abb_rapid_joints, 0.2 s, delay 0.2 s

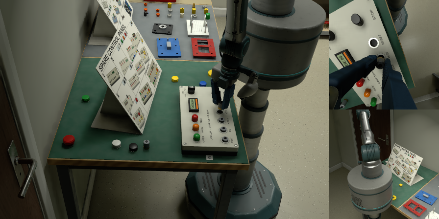R joints -50 58 137 -1 -15 7, 229 240 87, 0 0 -100, -69 72 0, 19. Torso joints 463. Base. Camera 584 1236 911, -11 -76 -64, -99 10 4
MoveAbsJ [-50.1,58.0,136.6,-0.5,-14.6,6.8], vmax, fine, tool0;
g_MoveTo 19.1;
Set_torso [462.9];
Set_base [0.0,0.0,0.0];

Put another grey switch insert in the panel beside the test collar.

MoveAbsJ [-50.4,59.0,136.2,0.1,-15.3,6.6], vmax, fine, tool0;
g_MoveTo 0.0;
Set_base [0.0,-0.1,0.0];
